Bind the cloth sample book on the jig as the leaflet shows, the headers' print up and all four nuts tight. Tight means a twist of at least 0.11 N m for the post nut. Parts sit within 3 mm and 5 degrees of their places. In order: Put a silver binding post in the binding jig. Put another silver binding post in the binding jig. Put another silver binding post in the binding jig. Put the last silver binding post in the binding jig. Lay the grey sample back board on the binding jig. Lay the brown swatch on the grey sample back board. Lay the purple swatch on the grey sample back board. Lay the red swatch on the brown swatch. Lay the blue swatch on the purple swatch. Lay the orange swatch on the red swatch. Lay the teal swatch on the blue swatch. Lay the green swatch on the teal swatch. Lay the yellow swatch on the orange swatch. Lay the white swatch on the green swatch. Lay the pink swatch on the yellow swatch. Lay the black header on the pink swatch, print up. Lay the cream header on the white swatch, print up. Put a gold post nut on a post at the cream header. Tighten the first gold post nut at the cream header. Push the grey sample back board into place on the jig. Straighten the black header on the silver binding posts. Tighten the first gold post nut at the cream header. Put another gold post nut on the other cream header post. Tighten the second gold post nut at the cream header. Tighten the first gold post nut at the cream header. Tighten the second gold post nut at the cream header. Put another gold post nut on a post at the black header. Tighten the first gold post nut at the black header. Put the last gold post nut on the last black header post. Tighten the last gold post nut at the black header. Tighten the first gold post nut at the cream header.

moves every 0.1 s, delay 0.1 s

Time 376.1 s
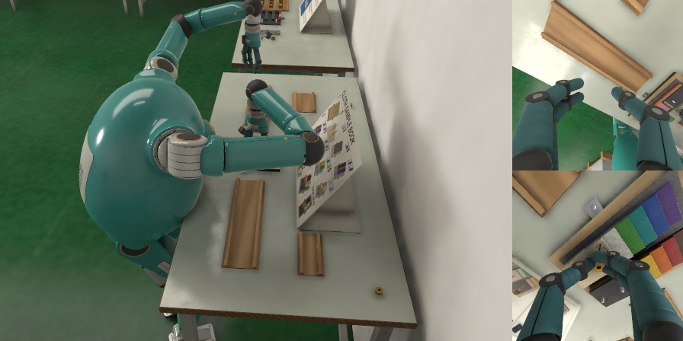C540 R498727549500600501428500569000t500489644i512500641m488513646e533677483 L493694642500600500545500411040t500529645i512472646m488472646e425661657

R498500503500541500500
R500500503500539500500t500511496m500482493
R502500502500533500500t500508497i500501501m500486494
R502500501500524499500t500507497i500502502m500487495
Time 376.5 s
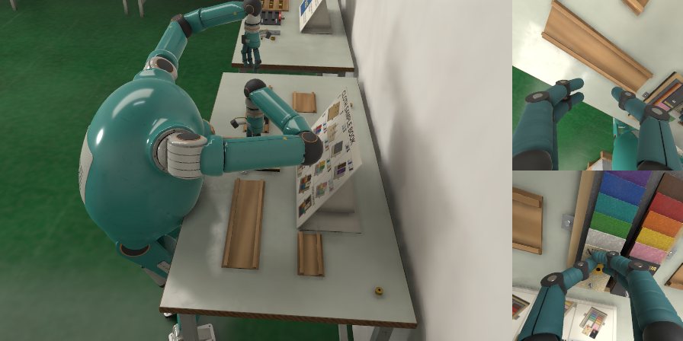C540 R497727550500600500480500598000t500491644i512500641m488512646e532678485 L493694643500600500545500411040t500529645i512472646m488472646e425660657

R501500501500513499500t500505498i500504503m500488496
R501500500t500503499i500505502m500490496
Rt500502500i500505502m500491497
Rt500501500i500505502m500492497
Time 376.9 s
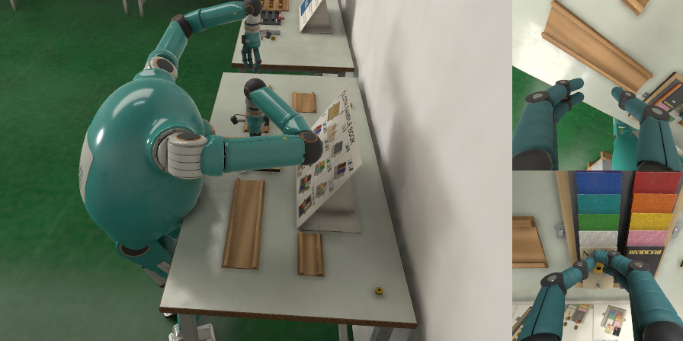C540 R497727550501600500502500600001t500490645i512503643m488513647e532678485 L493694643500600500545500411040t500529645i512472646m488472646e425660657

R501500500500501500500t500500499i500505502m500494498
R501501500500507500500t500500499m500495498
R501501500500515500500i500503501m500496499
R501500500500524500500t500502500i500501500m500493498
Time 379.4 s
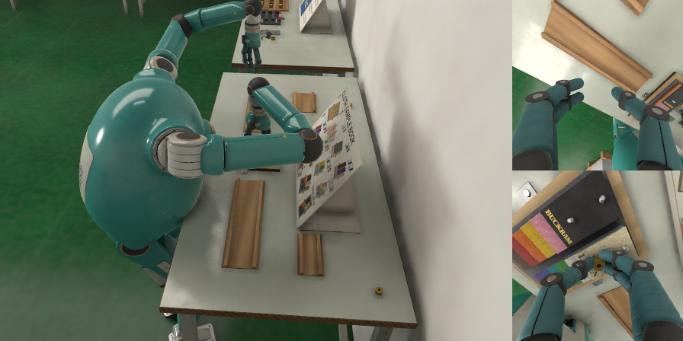C540 R499727552500600499585499448006t500488646i512510646m488513647e532677486 L493694643500600500545500411040t500529645i512472646m488472646e425660657

Rt500499500i500500499m500501500
Rt500497500i500502500m500502500
Rt500496500i500504500m500504500
Rt500495500i500505500m500505500
Rt500493500i500508500m500508499
Rt500494500m500508499
Ri500506501m500504500
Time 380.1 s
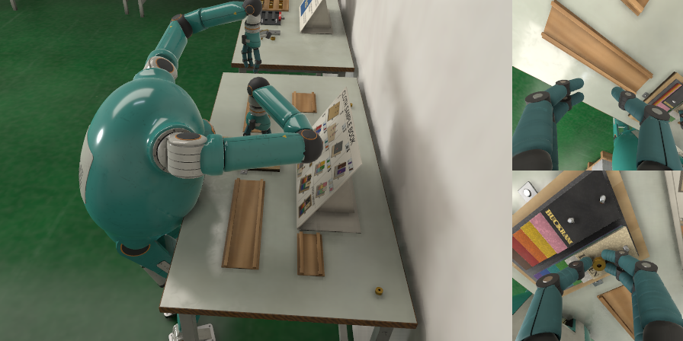C540 R499727552500600499585499448017t500482646i512515646m488518647e532677486 L493694643500600500545500411040t500529645i512472646m488472646e425660657

Rm500501500
Rm500498500
hold
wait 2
R500493500
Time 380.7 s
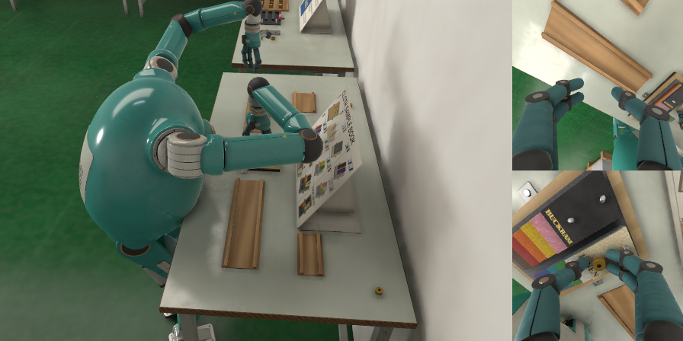C540 R499727552500600499585499448025t500478646i512520647m488521647e532677486 L493694643500600500545500411040t500529645i512472646m488472646e425660657

R501486498500499500500t500499500i500501500m500501500
R505481490500496500500
R510480480500492500500t500499500i500502500
R514487470500490500500t500499500
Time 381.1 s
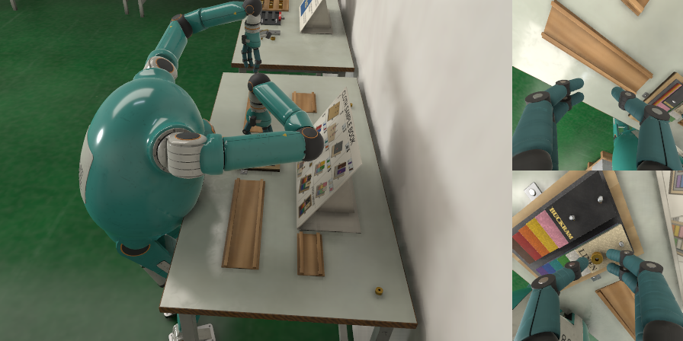C540 R500722550500600499587499450026t500478646i512521647m488521647e533674484 L493694643500600500545500411040t500529645i512472646m488472646e425660657

R515495465500490500500t500498500i500502500m500501500
R514499462500490500500
R513499461500491500500m500502500
R512500461499491500500t500499500i500501500
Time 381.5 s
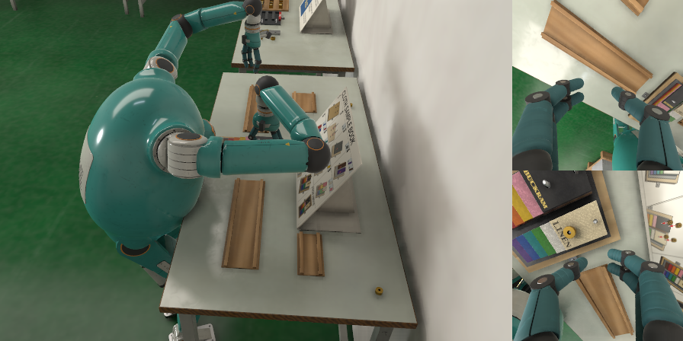C540 R506718535500600500593499464029t500476646i512523647m488522647e535672467 L493694643500600500545500411040t500529645i512472646m488472646e425660657

R511501460499490500500t500499500i500502500m500502500
R511502460500490501500t500499500
R511503459500490501500t500498500m500502500
R510504460499490500500m500501500
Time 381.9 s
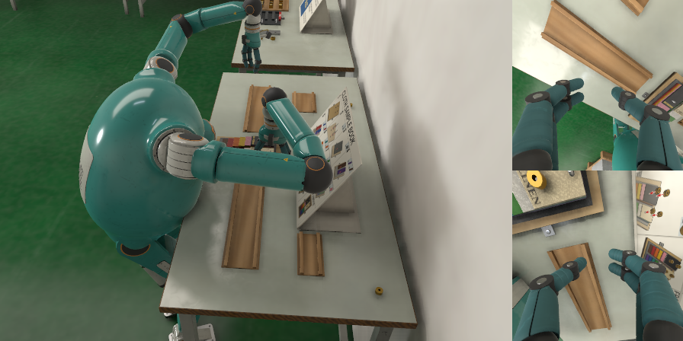C540 R511719517500600500598500478032t500475646i512524647m488524647e532672447 L493694643500600500545500411040t500529645i512472646m488472646e425660657

R508506462499490500500t500498500i500501500m500502500
R508508463500491500500m500501500
R507508464500492500500i500501500
R504505477499495500500
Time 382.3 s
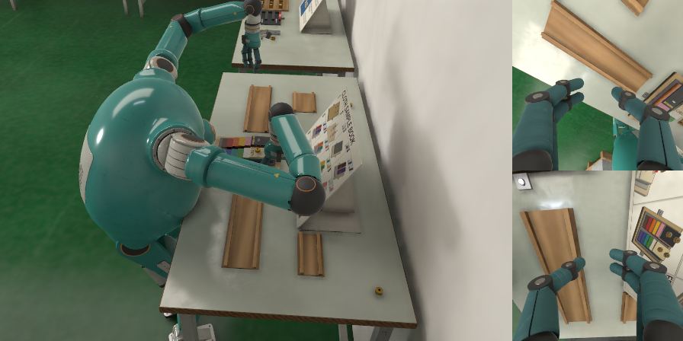C540 R515721500500600500600500493035t500473646i512525647m488526647e525671427 L493694643500600500545500411040t500529645i512472646m488472646e425660657

R501502493499498500500
hold
R501500501500500500500
hold
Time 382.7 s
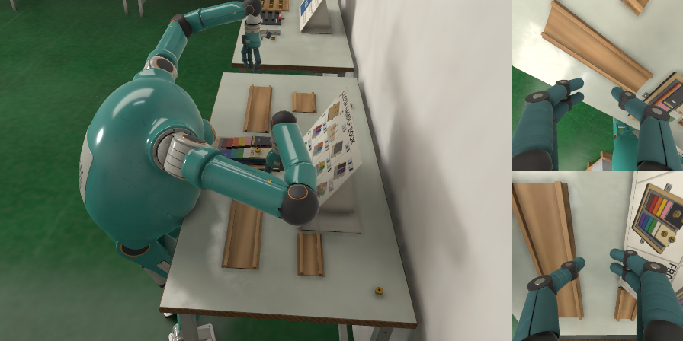C540 R516723494500600499600500498036t500473646i512526647m488526647e521670420 L493694643500600500545500411040t500529645i512472646m488472646e425660657

hold
hold
hold
R500495487500492500500
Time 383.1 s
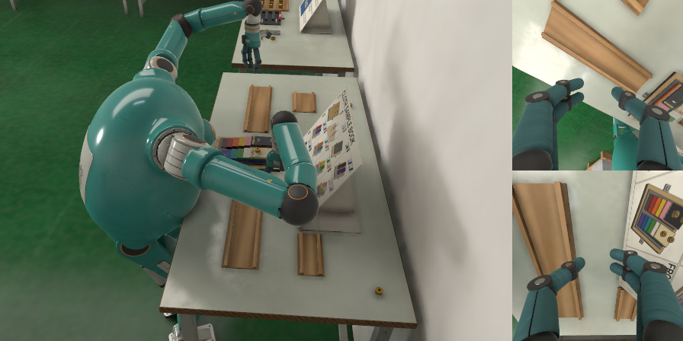C540 R517723494500600499600500498036t500473646i512526647m488526647e521669420 L493694643500600500545500411040t500529645i512472646m488472646e425660657

R501490473500485500500
R502488467500482500500
R502488468500482500500
R502489469500482500500
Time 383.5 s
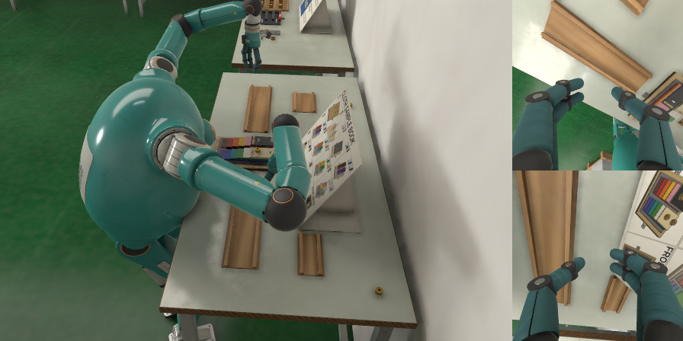C540 R517718483501600500598499520036t500473646i512526647m488526647e513664411 L493694642500600500545500411040t500529645i512472646m488472646e425660657

R503491469500482500500
R503494468500482500500
R503497466499482500500
R503499466499482500500
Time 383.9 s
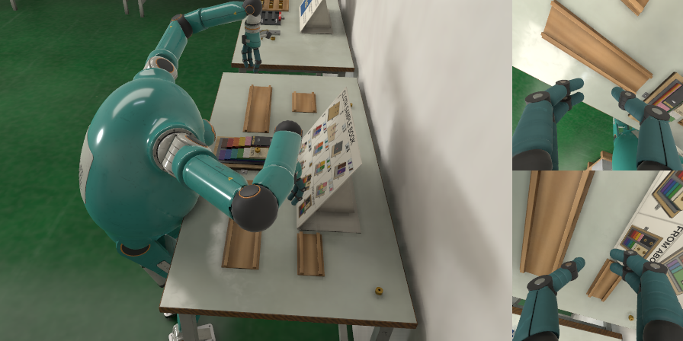C540 R518715469501600500589499545036t500473646i512526647m488526647e496652400 L493694643500600500545500411040t500529645i512472646m488472646e425660657

R503500467500481500500
R503501467500481500500
R504501467500482500500e467481497
R505501467500482500500
